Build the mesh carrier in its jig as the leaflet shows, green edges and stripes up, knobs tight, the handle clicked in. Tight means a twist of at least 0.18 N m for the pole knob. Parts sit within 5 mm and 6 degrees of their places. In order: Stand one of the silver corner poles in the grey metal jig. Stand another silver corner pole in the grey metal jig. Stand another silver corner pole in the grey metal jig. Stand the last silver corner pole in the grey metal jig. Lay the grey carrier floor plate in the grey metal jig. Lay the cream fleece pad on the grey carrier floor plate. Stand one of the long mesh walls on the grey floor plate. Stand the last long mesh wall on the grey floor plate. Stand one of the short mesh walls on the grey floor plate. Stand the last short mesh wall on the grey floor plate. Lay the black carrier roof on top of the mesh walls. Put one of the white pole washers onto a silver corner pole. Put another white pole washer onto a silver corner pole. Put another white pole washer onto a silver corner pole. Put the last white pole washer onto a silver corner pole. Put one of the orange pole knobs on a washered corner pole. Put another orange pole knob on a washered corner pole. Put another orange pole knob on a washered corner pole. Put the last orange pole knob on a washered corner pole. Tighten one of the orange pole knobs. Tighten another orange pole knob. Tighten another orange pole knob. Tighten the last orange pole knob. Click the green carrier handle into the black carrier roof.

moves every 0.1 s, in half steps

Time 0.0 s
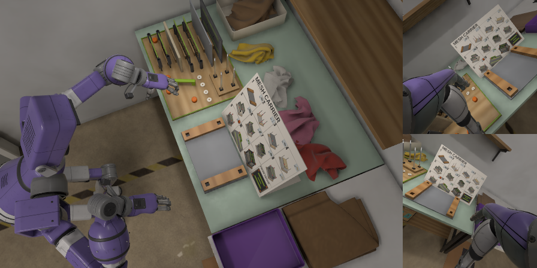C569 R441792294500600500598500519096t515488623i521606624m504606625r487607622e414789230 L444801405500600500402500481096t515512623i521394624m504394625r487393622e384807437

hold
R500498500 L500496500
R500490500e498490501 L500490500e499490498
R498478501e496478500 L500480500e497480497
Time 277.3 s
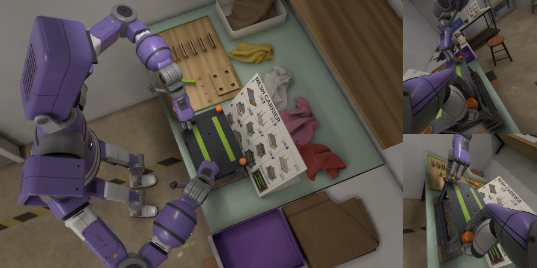C569 R488808323500600498530502596028t515525624i524569626m507568626r490540564e438751241 L467808379500600501449499586028t516475625i524432625m506432625r490460563e413753459

R501498502503406501500r500500503 L499500498499408498500
R501500502503400501500 L499500498499404498500
R501498502501394502500 L502500499499398498500e501556467
R501498502500392500500 L502500499501396497500
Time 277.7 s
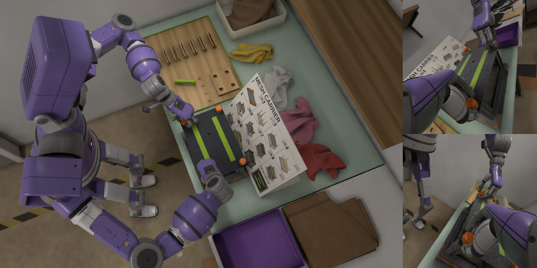C569 R488807323501600500455501589028t515525624i523569626m507569625r490540566e447752252 L467808379500600500404500529028t516475625i524432625m506432625r490460566e410761456

R501500502500390500500 L502498499501394497500
R501502502498392501500t500501500i500497500m500499500e556488589 L500500500502396499500t499498500i500501500m500501500
R501498502498418501500t500505500i500494500m500495500 L499500498502420499500t499494500i500505500m500505500
R500498500498460501500i500494500 L497500499502460499500
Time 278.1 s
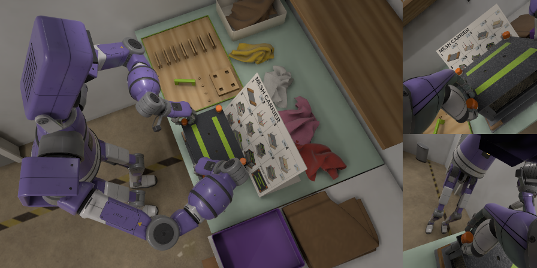C569 R489807323500600501410500543023t515528624i524565626m507566625r490540566e458750268 L467808379501600499406501467023t515472625i524434625m506434626r490460566e415777440

R497500499498486501500t500505500i500493499m500495500 L498500501503486501500t500495500i500505500m500505500
Rt500499500i500498499m500495500 Lt501500500i500505500m500500499
R500500500t501506498i500496499m499498499 Lt501496499i499501500m500502499
Rt502516496i499493498m499495498r500501498 Lt501487496i499504498m500506497r500500499
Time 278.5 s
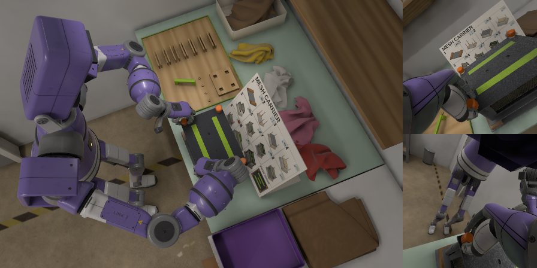C569 R488808323500600500408500540020t515528624i524562625m506563625r490540566e459750270 L467808379500600500407500464021t515472625i524437626m506435625r490460566e416778438

R500500500500502500500t503525492i498489497m499492496r500500497 L500500500500502500500t502480494i498506497m500509497r500500497
R500500500500534500500i498489496m500491496 L500500500500532500500i499507497e494474535
R500500500500578500500t502523492i498487496m500490496r500500497 L502500499500574500500t501483495r500500497
R500500500500602500500r500500497 L500500500500600500500t501482494i499509498m499509497r500500497
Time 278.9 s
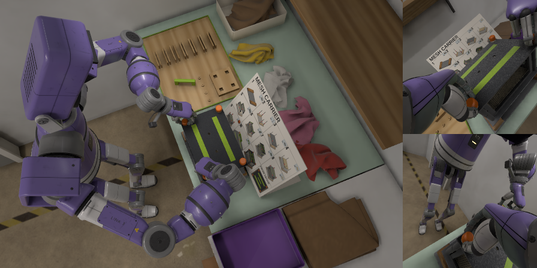C569 R488808323500600500429500571017t514530624i524562625m506563625r490540562e455751263 L467808379500600501400500499018t516470624i524437625m507436625r490460562e414772445

R502500499500608500500e446502415 L497500499498606501500t500479493i498510497m499510496
R502500499500612500500t504523492m499489496r500500497 L498500501498608501500t500477492i498511497m499511496r500500497
R501500497502612499500 L498500501498606501500r500499497
R501500497502604499500 L501500502498598501500
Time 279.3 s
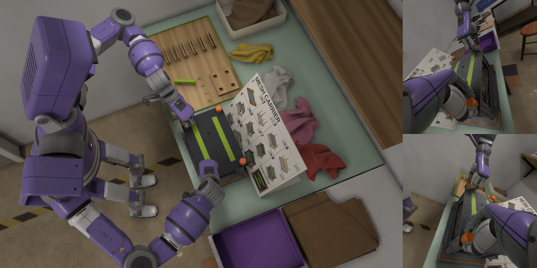C569 R488808323500600499494501600017t514530624i524561626m506563625r490540559e443751246 L466808379500600502423499564017t516469624i524437625m505437625r490460559e410757458

R500500500502594499500r500501498 L503500501498590501500r500499498
R498500501502588499500e463510475 L503500501498590501500
R498500501501586497500 L503500501499594503500t500477492r500499498
R500502500499588498500r500501499 L502500499499596503500
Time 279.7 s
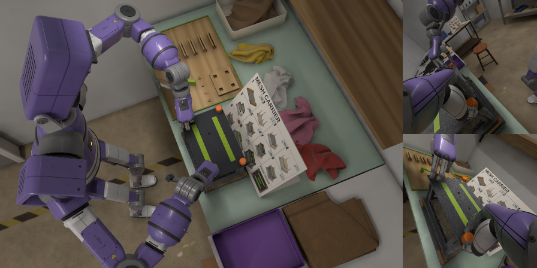C569 R488808323500600499565501576017t514530624i524561626m506563625r490541557e436753240 L467808379500600501490499599017t516469624i524437625m505437625r490458557e417751458

R500500500500594500500 L501500497499600503500
R502500499499600498500 L499500498499604503500
R502500499499608498500r500501499 L499500498499608503500
R502500499499610498500e526560576 L499500498500606500500e573498436
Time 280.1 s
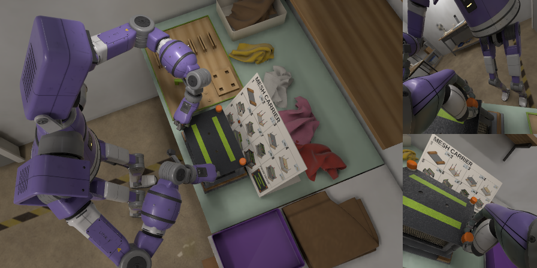C569 R489808323500600500600500510017t514530624i524561626m506563625r490543556e436764248 L467808379500600500563500578017t516469624i524437625m505437625r490458556e431754447

R500500500497610499500e536552589 L499500498500606500500t499477492r500499500
R498500501498590501500t502513497i498493498m500494498 L500500500503588501500t499487496i499506498m500506498
R498500501498552501500t500501500i500499500m500499500 L500500500503552501500t500499500i500501500m500501500r500501500
R500502500498500501500t500499500i500501500m500501500 L497500499500502500500t501501500i500499500m500499500r500501500
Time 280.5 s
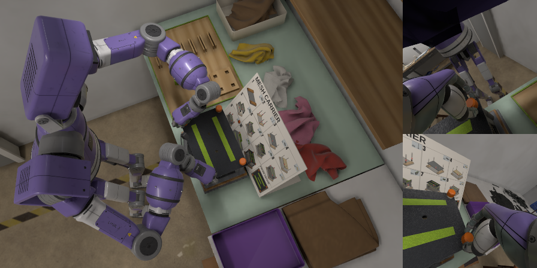C569 R489807323500600501591500459019t513528625i524562626m506563626r490543556e441772262 L467808379500600500592500538019t516471625i524437625m505436625r490458556e441752436

R500502500498442501500t500499500i500502500m500502500 L500500500500444500500t500501500i500498500m500498500
R500502500498404501500t500499500i500502500m500503500e479448415 L500502500500408500500t500501500i500497500m500498500
R498500501498392501500t500498500i500503500m500503500 L500500500500396500500t500502500i500497500m500498500
R498500501500390500500t500497500i500505500m500504500r500498504 L500498500500392500500t500503500i500497500m500497500e429492568
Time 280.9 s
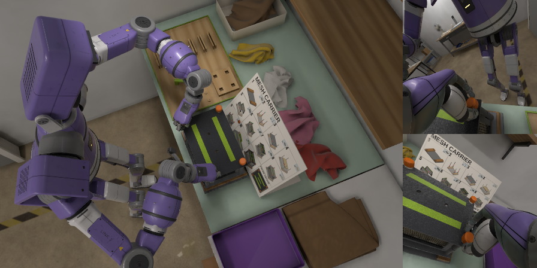C569 R488808323500600498596501526024t514526625i524565626m506566625r490543556e437763248 L467808379500600501549499587024t515473625i524434625m505433626r490458556e431754447

R498498501503392501500r500499505 L500500500498392501500m500498500
R499498498503394501500t501499500r500499506 L498502501497394499500r500500502
R499498498503404501500i499500500m501500500r500499506 L498500501499398498500r500501505
R502498499503408501500r500499505 L499498498499400498500m501500500r500501507
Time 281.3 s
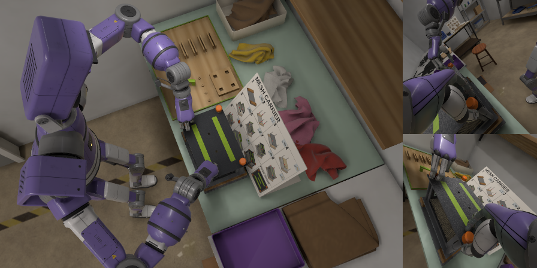C569 R488808323500600498552502585029t515525625i524569626m506569625r490541563e436752240 L467808379500600502473498596028t515475625i524432625m505432626r490459559e417751458

R504498498503412501500 L499498498497406499500r500502506
R503498501503410501500 L499500498497410499500r500501505e462530503
R501498502500402500500r500500501 L499500498499406498500r500500503
R501498502500396500500 L501500497499400498500
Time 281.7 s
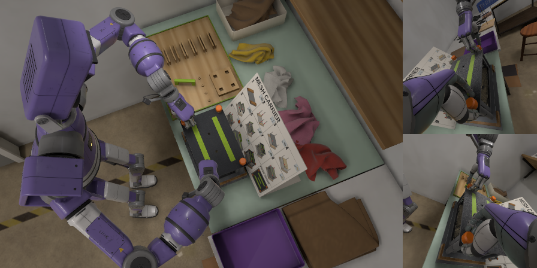C569 R488808323501600499484501599028t515525625i523568626m507568625r490541566e443751246 L466808379499600501417499556028t515475625i524432625m506432626r490460565e410756459

R501500502501394502500 L502498499498398496500
R501500502499392503500e562496582 L503498501501396497500r500500501
R501498502498390501500 L500498500502392499500e537578419
R500498500498400501500t500505500i500495500m500496500 L499498498502402499500t500495500i500504500m500505500
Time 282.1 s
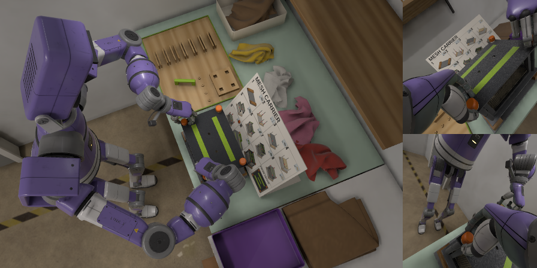C569 R488808323501600500424500564028t515525625i523568626m507568625r490541566e456751263 L467808379500600499400500491028t515475625i524432625m506432626r490460566e413772446

R500498500498440501500t500507500i500493500m500495500 L499498498502440499500t500494500i500505500m500506500
R498502501498474501500m500495500 L497502499502474499500t500494500
Rt500501500i500498500m500494500 Lt500499499i500505500m500501499
Rt500505498i500496498m500498499 Lt500497499i499501500m500502499
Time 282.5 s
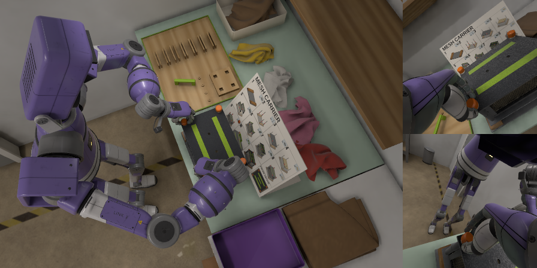C569 R488807323500600500409500540021t515527625i524564626m507563626r490541566e459750270 L466808379501600500407501464021t515472625i524437626m506436626r490460566e416778439

R500500500498500501500t501514496i499492498m500495498r500500498 Lt501488497i499504499m500506498r500500499
Rt502524492i499489496m499493496r500500497 Lt502480495i498507498m499509497r500500497
Rt503526491i498487496m499490495
R500500500500514500500r500500497 L500500500500514500500i499508497m499509496r500500497
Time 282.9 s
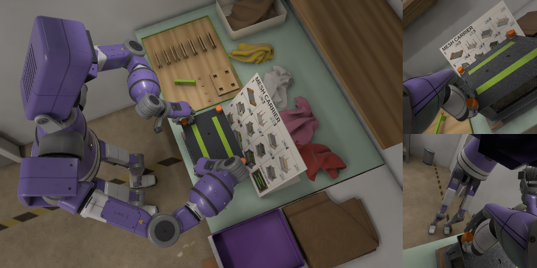C569 R488808323500600500409500541017t515530624i524562626m506563625r490541563e459750270 L467808379501600500406501465018t515469625i524436626m506436626r490460564e416778438

R502500499500556500500r500500497 L500500500501554502500t501484495r500500497e486458554
R502500499500592500500 L500500500501590502500i499509497
R499500498500608500500r500500497e446504410 L497500499500604500500t500482494m500510497r500500497
R499500498502610499500 L498500501498606501500t500480493i498510497m500511496r500499497
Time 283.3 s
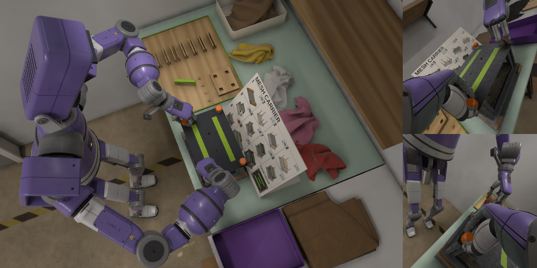C569 R488808323500600499455501589017t515530624i524562626m506563625r490541560e452751257 L466808379500600501404500529017t516469625i524437625m506437625r490460560e411766452

R500500500502608499500 L498500501498604501500t501477492i498511497
R500500500502604499500r500501497 L500502500498600501500i498512496m500512495r500499497
R500500500501598497500 L501502502498592501500
R500500500502590499500 L501500502498588501500r500499498
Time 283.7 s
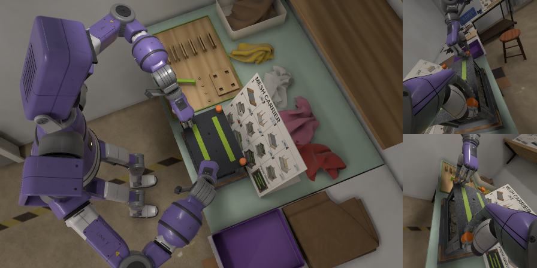C569 R488808323500600499528501596017t515530624i524562626m506563625r490542557e440750243 L466808379501600501447499585017t516469625i524437625m506437625r490459557e411753460

R498500501502584499500r500501499e468516481 L503500501498588501500
R498500501500582500500 L502500499499592503500
R500502500499586498500 L502500499499594503500
R502500499499596498500 L502500499499600503500t500477491m500511495r500499499
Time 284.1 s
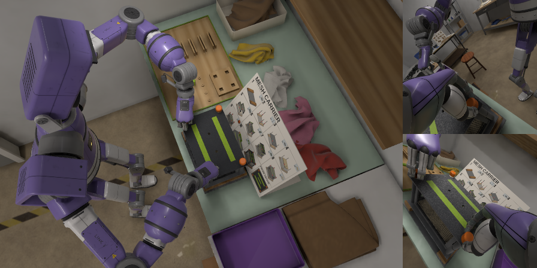C569 R488808323500600499580501560017t515530624i524562626m506563625r490542556e435755241 L467808379500600500514500599017t516469625i524437625m506437625r490458556e421751455

R502500499499602498500 L500500500501602502500
R502500499501610497500 L499500498500608500500
R500500500499612498500e532556580 L499500498500608500500e574496433
R500500500498610501500t503521493m500491497r500501500 L500500500503606501500t500479493i498510497m500510496
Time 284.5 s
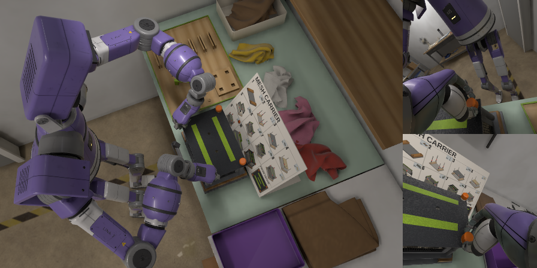C569 R489808323500600501598500483017t515530624i524562626m506563625r490542556e438767253 L467808379501600499581500559017t515469624i524437625m506437625r490457555e435753443

R500500500498580501500t501510498i499495499m500496499 L500500500503578501500t500490498i499504499m500504499
R498502501498536501500t500499500i500501500m500501500r500499500 L500500500503536501500t500501500i500499500m499500500
R498502501498480501500t500499500r500499500e501486482 L499500498503482501500t500501500m500499500
R500504500498426501500t500499500i500502500m500502500 L499502498502428499500t500501500i500498500m500498500
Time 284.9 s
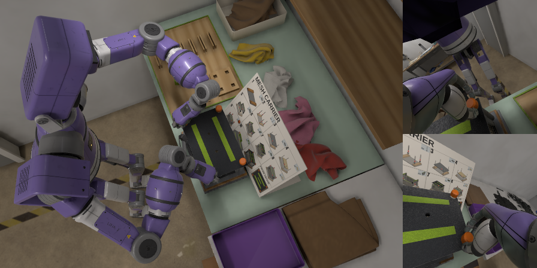C569 R489808323500600500596500474021t515528625i524564626m506564625r490542556e441770260 L467808379500600500586500551021t515472625i524436625m506436626r490457555e440752437

R497502499498398501500t500499500i500502500m500502500 L500502500500402500500t500501500i500498500m500498500
R497500499500392500500t500497500i500504500m500504500e472438416 L500500500500396500500t501503500i500496500m500496500e433496566
R500500500500390500500t500496500 L500500500500394500500i500496500
R499500498501392502500t500497500m500501500 L498500501498394501500i500498500
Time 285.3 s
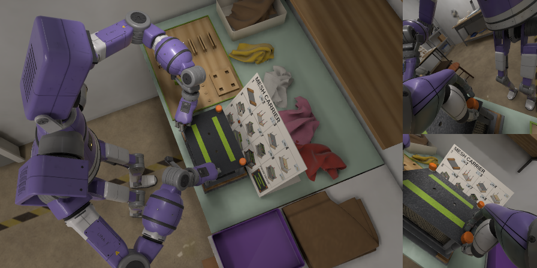C569 R488808323500600498586501550028t515525625i524567626m506568625r490542556e436758244 L467808379500600501526499597028t516475625i524432625m506432626r490457555e427752451

R497500499503400501500t500499500i500502500r500499504 L500500500497398499500r500501503
R500498500503406501500t500501500i499501500m501500500r500498506 L500498500499398498500t499500500r500503506
R502498499503410501500m500501500r500498508 L500498500499402498500r500503507
R502498499503414501500 L499500498499410498500r500502506
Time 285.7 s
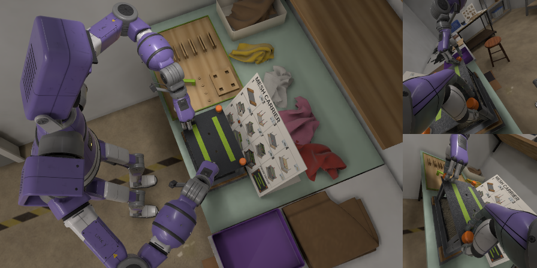C569 R488808323500600498534501594028t515525625i524569626m506568625r490540563e438750241 L467808379499600501453499588028t515475625i524432625m506432626r490460562e414751459

R503500501503408501500r500500504 L497500499499410498500r500500505e465534500
R501498502503398501500 L499500498499402498500
R501496502503392501500 L502500499499396498500
R501498502500388500500r500500501 L502498499499394498500r500500501
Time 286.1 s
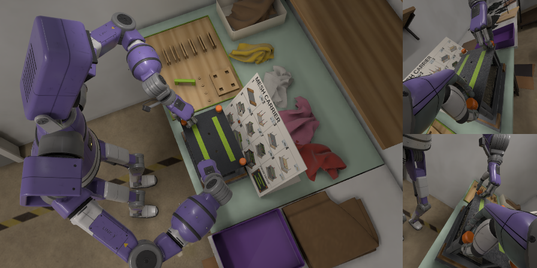C569 R488808323501600500460500592028t515525625i523569626m506568625r490540565e447751250 L467808379499600500406499535028t515475625i524432625m506432626r490460565e410761456

R501498502500388500500e562494589 L502498499501392497500
R501498502498388501500 L500500500501392497500e542574415
R501498502498410501500t500506499i500493499m500496500 L500500500502412499500t500493500i500505500m500506500
R501500502499450503500 L500500500502452499500
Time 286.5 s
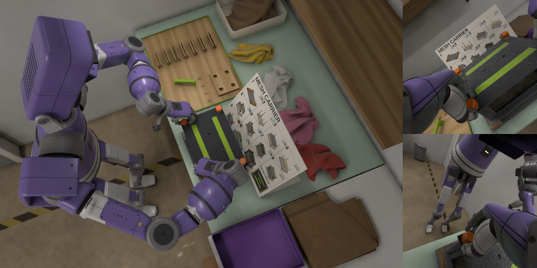C569 R489808323500600501410500544024t515528624i524566626m506567625r490540566e458750268 L467808379500600499405500467023t515472625i524434625m506434626r490460566e416775441

R500498500498482501500t500506500i500494500m500496500 L499498498503482501500i500505500m500506500
R498500501t500499500i500501500m500495500 L498500501503496501500t500499499i500505500m500501499
Rt501503499i500498499m500499499 L500500500t501493498i499502499m500504498
R500500500500500500500t501512496i499494498m500496498r500500498 Lt502483495i499505498m500508497r500500498
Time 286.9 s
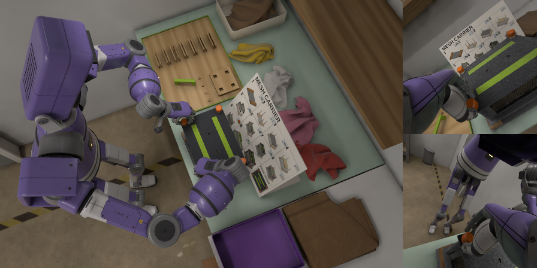C569 R489808323500600500409500540021t515528624i524564625m506564625r490540566e459749270 L467808379500600500407500464020t515471625i524437625m506436626r490460566e417777439

Rt502518495i499491498m500494497r500500497 Lt503476492i498508497m500510496r500500497
R500500500500524500500t501511497i499494498m500496498 L500500500500524500500t502481495i499507498m500509497
R500500500500568500500t501512497i499493498m500494498r500500497e472504445 L500500500500566500500i499508498r500500497
R498500501500600500500t502514496i498492498m500493498r500500497 L498500501500596500500t501482494i499509497m500510496r500500497
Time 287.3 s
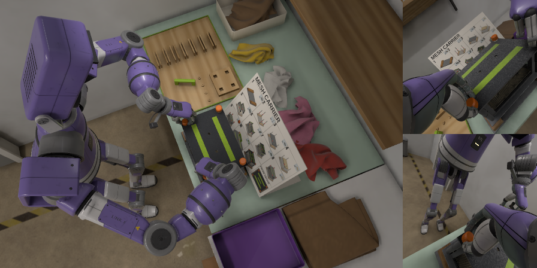C569 R489808323500600499427501568019t514530624i524563625m506564625r490540562e457750264 L467808379500600501400500495018t516469625i524436625m506436626r490460562e415773445

R500500500502608499500t502516495m500492497 L498500501500606500500t501479493i498510497m500511496e470414581
R502500499502610499500t502519494i498490497m500491497r500500497 L498500501498606501500t501477492i498511497m499512495r500500497
R501500497502610499500t503521493i499489496m500491496 L499500503498604501500t501476491
R499500498502602499500r500501497e452486438 L501500502498596501500i498511496r500499497
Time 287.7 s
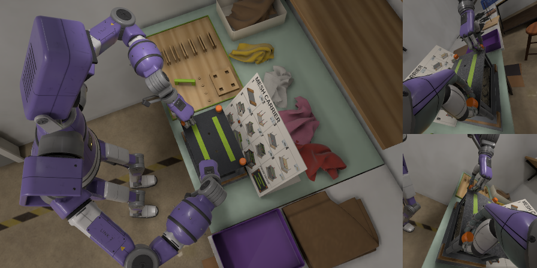C569 R489808323500600499499501600018t514530624i524562625m507564625r490540559e444751247 L466808379500600501425499567017t515469625i524437625m505437625r490460559e410756458

R500500500502596499500m499491496 L503500501498592501500
R498500501502588499500r500501498 L503500501498590501500
R498500501502586499500e471516484 L503500501498592501500r500499499
R501500502500586500500 L502500499498594501500
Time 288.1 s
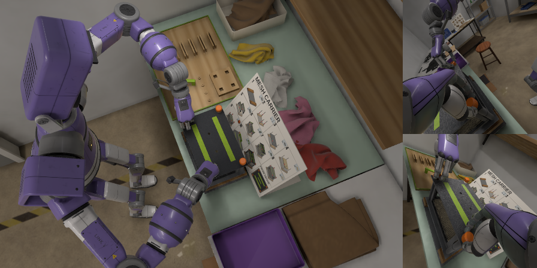C569 R488808323500600499554501584017t514530624i525562625m506563624r490541557e437750240 L467808379500600501475499597017t515469624i523436625m505437625r490459557e416750459

R501500502500592500500r500501499 L502500499499600503500
R503500501499600498500 L499500498499604503500r500499499
R502500499499606498500 L499500498499606503500
R502500499499610498500 L499500498500608500500
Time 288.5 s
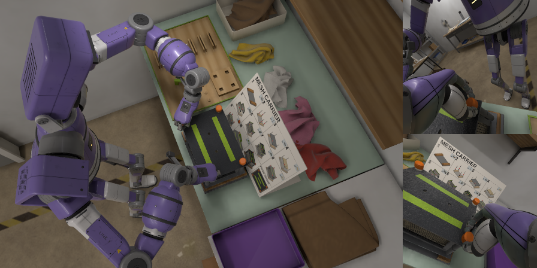C569 R489808323499600500599501517017t514530624i525562625m506563624r490542556e437760246 L467808379500600500557500582017t515469624i523436625m505437625r490457556e430753449

R500500500499610498500e531560587 L500500500500608500500e572494430
R500500500497602499500t502515496i498493498m500494498r500501500 L500500500503600501500t500484495i499508498m501508497
R500500500498564501500t501504499i499498499m500498499r500501500 L499500498503564501500t500495499i500502499m500502499
R500500500498516501500t500499500i500501500m500501500r500499500 L499500498503516501500t500501500i500499500m500499500
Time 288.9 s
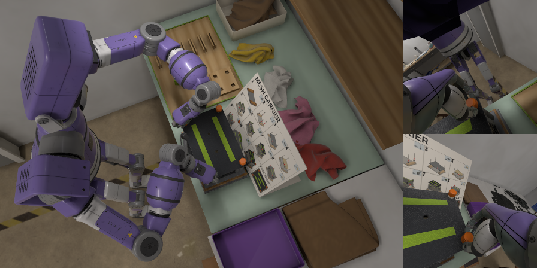C569 R489808323500600501591500459019t514529624i524563625m506564625r490543556e442771261 L467808379500600500593500538019t515470625i524436625m505436626r490457556e441752437

R499502498498458501500i500502500m500502500r500499500 L497500499500460500500t500501500i500498500m499499500
R499502498498412501500t500499500i500502500m500502500e479452422 L497500499500414500500t500501500i500498500m500498500
R498500501498392501500t500498500i500503500m500503500 L499500498500396500500t500501500i500497500m500497500
R498500501500392500500m500501500 L500500500500394500500t501503500i500496500m500496500e431494567
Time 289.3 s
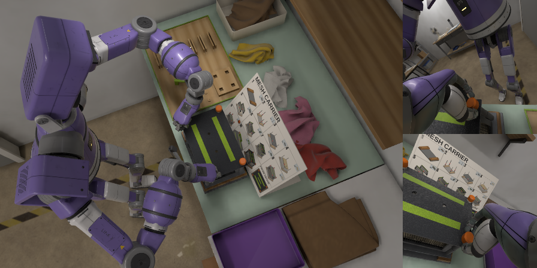C569 R489808323500600499598501521024t515527624i524565625m506566625r490542556e438763249 L467808379500600501554499584025t514473625i524433625m505433626r490457556e433753445

R499500498503392501500 L500500500499394498500t501503499i500498500
R497500499503396501500i500502500m500501500r500499504 L498498501497396499500i500501500m500499500r500500501
R499498498503404501500r500499505 L498498501497400499500i500501500r500502505
R502498499503414501500m500502501r500500507 L500498500499406498500m501500500r500501505
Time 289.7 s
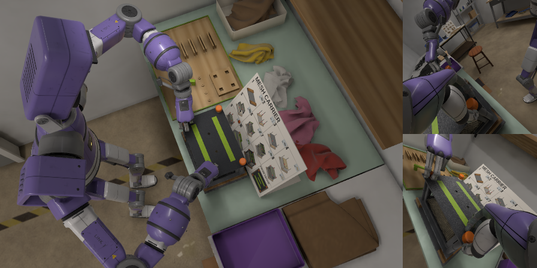C569 R488808323500600499558501582027t514526624i524568625m506567625r490541560e436752240 L467808379500600501480499598028t515475624i524433625m505432626r490458559e418751457

R502498499502418499500i499501500r500499506 L500498500499412498500r500501505
R503500501502416499500 L499498498497416499500r500501505
R503498501501410502500r500499503 L499500498499412498500r500501505
R501498502501400502500t501499500 L499500498499404498500
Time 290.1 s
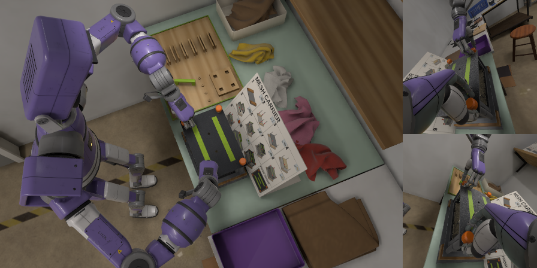C569 R488808323500600499496501600027t514526624i523568625m506568625r490540565e442750244 L466808379499600501424499565028t515475624i524432625m506431626r490460565e411753460

R501498502501396502500e556504565 L502498499499400498500
R501498502500390500500 L502498499501394497500
R501500502500390500500 L502498499501394497500
R499500503498390501500i500501500m500499500e555490592 L502500499501392497500i500499500m500501499
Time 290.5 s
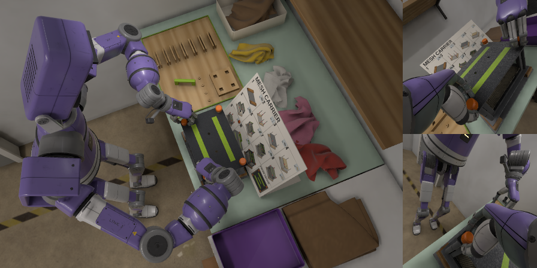C569 R489808323501600501431500572028t515525624i523568625m506568625r490540566e454750260 L467808379500600500400500502028t515475624i524432625m506431626r490459566e414768450

R500500500498418501500t500505500i500496500m500495500 L500500500502420499500t500496500i500504500m500506499
R502498499498458501500 L497500499503458501500m500505500
R499500498497486499500m501495500 L497502499503486501500m500504500
R498500501497496499500t500501500i500496500m501499500 Lt499500500i500504500m500499500
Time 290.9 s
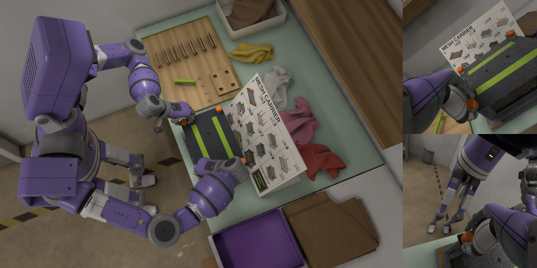C569 R489808323501600501408500540022t515528625i524565625m506564626r490540566e459749269 L467808379500600500407500464022t515472624i524436625m506435625r490459566e417776439

Rt500505499i500498500m500497499 Lt500502500i500504500
Rt501514496i499495499m499493497r500500497 Lt500499500i500499500m500501500
Rt502523492i499492497m499490495 Lt501491498i499503499m500505499r500500499
R499500498500528500500i499491496m500490495r500500497 L500502500500528500500t501489498m500506499r500500497
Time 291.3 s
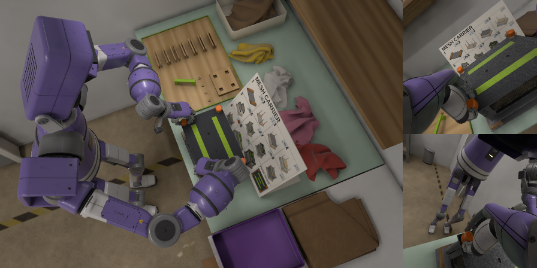C569 R489808323500600500409500542018t515531624i524564625m506563625r490540563e459749270 L467808379500600500406500466020t516471624i523437625m506436625r490459565e417776439

R499500498500574500500t502522493i499489497m500489496r500500497 L500500500500570500500i499504499m500505498
R499500498500604500500i498489497r500500497e453506416 L498500501500600500500t500489497i499505498m500506497r500500497
R500500500500608500500 L498500501500606500500t499487496i499507498m500507497r500500497
R500502500502610499500t505521493r500500497 L500500500498606501500t499485495
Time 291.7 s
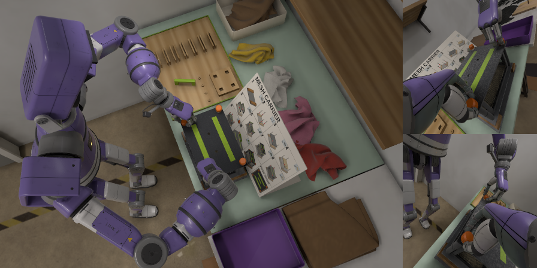C569 R489808323500600499462501592018t513531624i524564625m506563625r490540560e451750255 L466808379500600501407500537019t517470624i523437625m506437625r490459561e411763454

R499502498502608499500 L500500500499602503500t499483495i499508498m500508497r500500497
R499502498502602499500e450484439 L500500500498596501500t500480493i499510497m500510496r500499497
R499502498502594499500r500501498 L501500502498590501500
R497502499502586499500e466504471 L503500501498588501500i499509497r500499497
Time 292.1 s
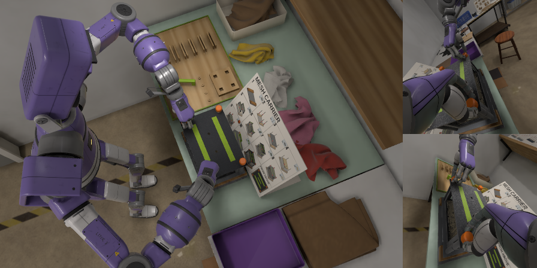C569 R488808323500600499534501594018t514531624i524564625m506563625r490541558e440748242 L466808379500600501454499589018t517470624i524438625m506437625r490458558e412751460

R498502501502584499500 L502498499498590501500t499481494r500499498
R500502500502586499500r500501499 L502498499498592501500
R500502500500592500500t507522492 L502500499499596503500
R502500499500598500500 L502500499501598502500
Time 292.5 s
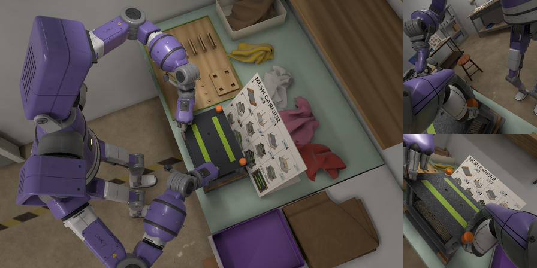C569 R488808323499600499585501553017t512531624i524563625m506563625r490542556e436753241 L467808379500600500522500598018t517470624i524438625m506437624r490458556e422751454

R504500498499604498500t509522492m499488495r500502499 L502500499500602500500
R504500498499608498500 L501500497500606500500e573502436
R503500497499614498500 L499500498501610502500t496480493r500499499
R503500497499606498500t508516496i498494498m500492497e532552589 L499500498503602501500t496486496i499506498m500506498
